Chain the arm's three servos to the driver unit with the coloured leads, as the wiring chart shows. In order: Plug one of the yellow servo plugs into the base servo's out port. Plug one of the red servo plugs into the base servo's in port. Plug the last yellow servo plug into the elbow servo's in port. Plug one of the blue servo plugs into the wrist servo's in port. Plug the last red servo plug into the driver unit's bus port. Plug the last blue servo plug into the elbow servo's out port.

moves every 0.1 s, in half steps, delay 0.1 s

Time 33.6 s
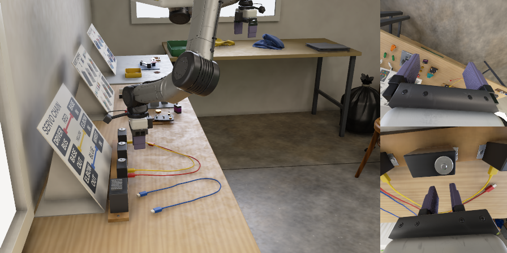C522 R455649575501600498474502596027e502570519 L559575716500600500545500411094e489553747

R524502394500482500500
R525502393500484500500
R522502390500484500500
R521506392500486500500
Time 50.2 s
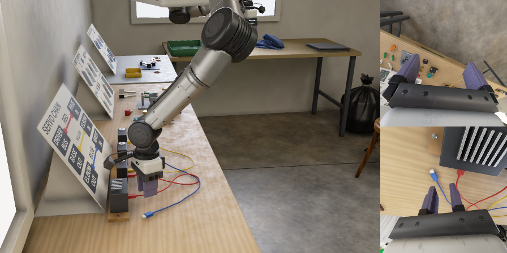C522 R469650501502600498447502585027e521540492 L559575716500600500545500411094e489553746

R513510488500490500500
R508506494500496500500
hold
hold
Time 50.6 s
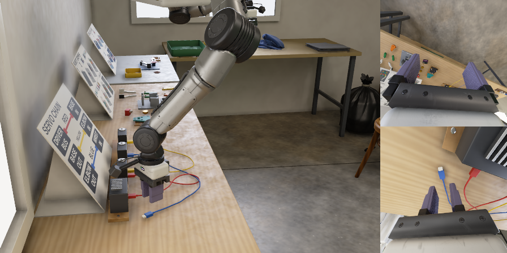C522 R472651498502600499439502579027e522540492 L559575716500600500545500411094e489553746

hold
hold
R498518499
R497534497
R498546499
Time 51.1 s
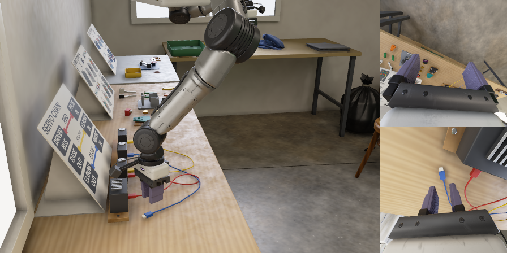C522 R472653497502600499439502579027e522541492 L559575715500600500545500411094e489553746

R501546498500498500500
R502536501
R502524501500500500493
R500514500
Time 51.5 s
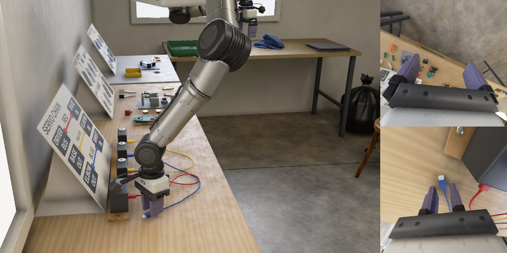C522 R472662497502600499438502579027e518547496 L559575716500600500545500411094e489553746

R501508498
hold
hold
R500500500500500500486
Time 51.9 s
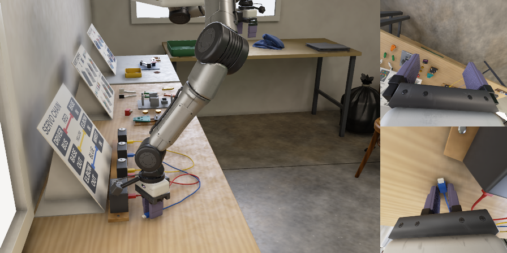C522 R472664497502600499439502579020e517549497 L559575716500600500545500411094e489553746

hold
hold
hold
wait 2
R500482500
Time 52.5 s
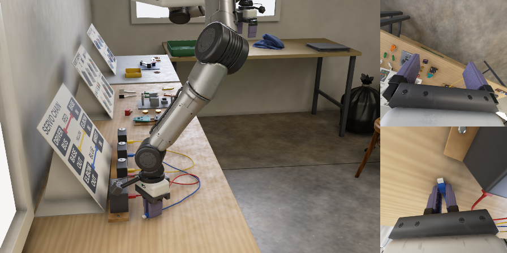C522 R472664497502600499439502579013e517549497 L559575716500600500545500411094e489553746

R499462502
R497438510500502500500
R494428532500506500500e534460476
R490450565500508500500
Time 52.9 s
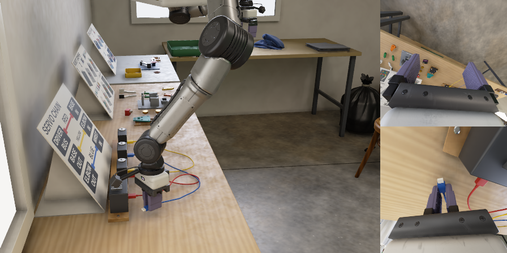C522 R472656498502600499439502579013e520543494 L559575716500600500545500411094e489553746

R486482593500512500500
R484500612500514500500
R485502616501514498500
R485500613501514498500
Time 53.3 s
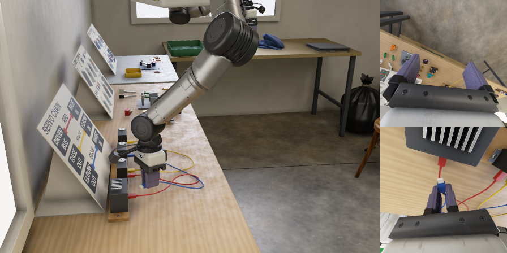C522 R470650512501600498445502583013e521544494 L559575716500600500545500411094e489553747

R479498611500516500500
R479500611500518500500
R481500609500518500500
R481500609502518501500
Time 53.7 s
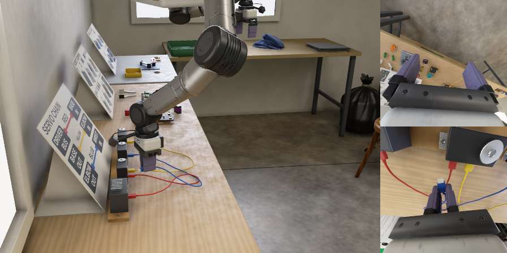C522 R466650540502600498456503590013e515552499 L559575716500600500545500411094e489553747

R482500608502516501500e467546545
R483500606500516500500e464548551
R485500608500518500500
R482500608500516500500
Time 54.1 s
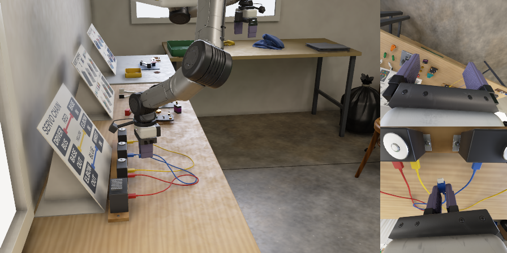C522 R462650563501600498468502595013e507562509 L559575716500600500545500411094e489553747

R479500608500514500500
R481500609500514500500
R483500609500514500500
R484502605500512500500
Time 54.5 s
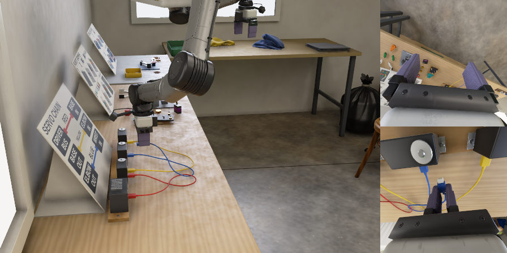C522 R458650587501600498479502598013e498571522 L559575716500600500545500411094e489553747

R484504596500508500500
R482516574
R481528550
R487528528
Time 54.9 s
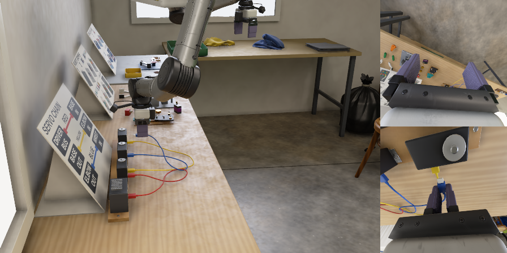C522 R455650605501600498485502599013e490577538 L559575716500600500545500411094e489553747

R491520513
R496510505
hold
hold
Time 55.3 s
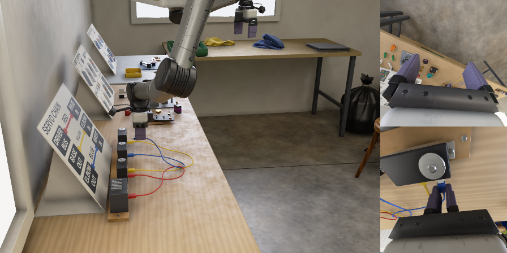C522 R453656611501600498485502599013e488579543 L559575716500600500545500411094e489553747

hold
R498500499
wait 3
R494500500
R487500500
R483500499
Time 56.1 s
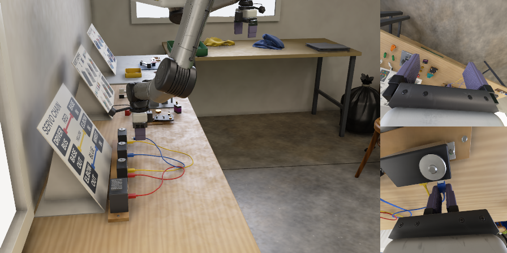C522 R452656611501600498485502599013e488579544 L559575716500600500545500411094e489553747

R483500499
R486500498
R487500500500502500500
R487500500
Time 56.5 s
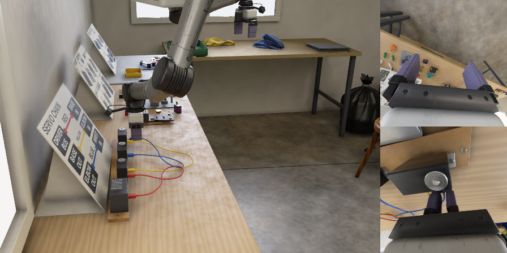C522 R449656610501600498485502599013e486578544 L559575716500600500545500411094e489553747

R486500498
R483500499
R480500496
R480500496
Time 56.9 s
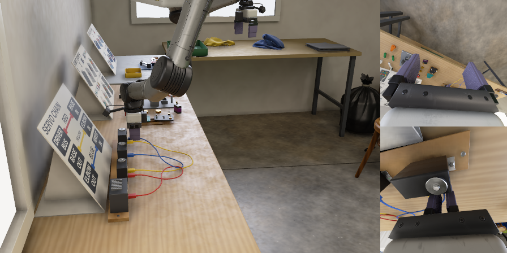C522 R447656610501600498486502599013e484578545 L560575716500600500545500411094e489553747

R483500496
hold
hold
R491502498
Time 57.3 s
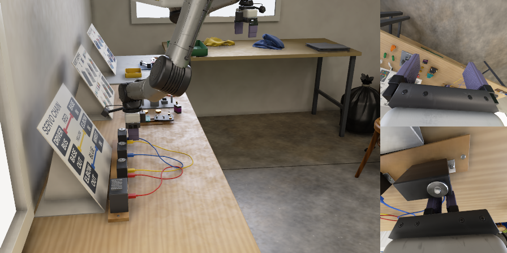C522 R446656610502600498486502599013e483578545 L560575716500600500545500411094e489553747

R494502498500498503514
R496502499500500503508
R496502499500500500500
hold
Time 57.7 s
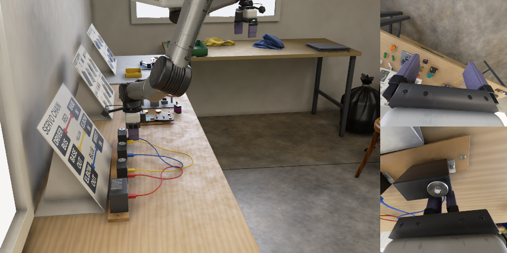C522 R446656610501600498486502599013e484578545 L559575716500600500545500411094e489553747

hold
hold
R501498498
R503486500
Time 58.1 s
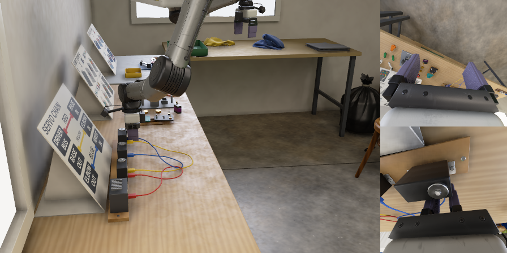C522 R446656610501600498486502599021e484578545 L559575716500600500545500411094e489553747

R510468501499500502540
R525444505499500502540
R538428514500500500540
R553428527501500498540
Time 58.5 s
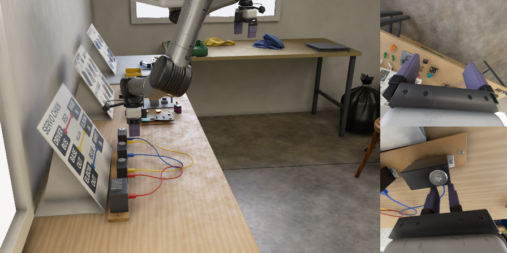C522 R448649611500600498486502599021e485577542 L559575716500600500545500411094e489553747

R563436537500500500540
R563448537500500500540
R552458531498500499540
R536472520498500499540
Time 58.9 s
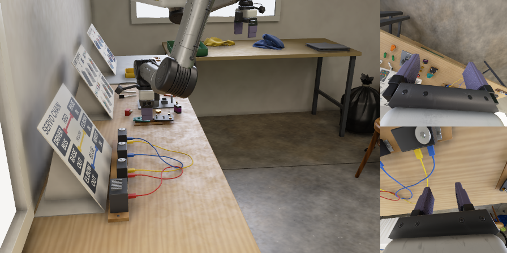C522 R460635617500600498486502599052e489578541 L559575716500600500545500411094e489553747

R520482514500500500533
R509492505
R503498503
hold
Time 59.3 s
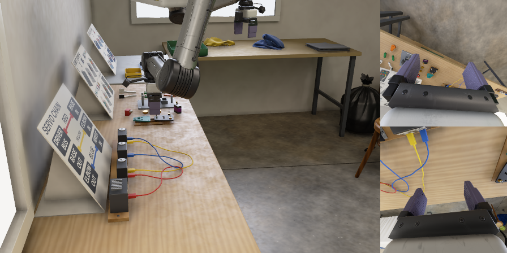C522 R466631620500600498486502599086e490579542 L559575716500600500545500411094e489553747

hold
hold
hold
hold
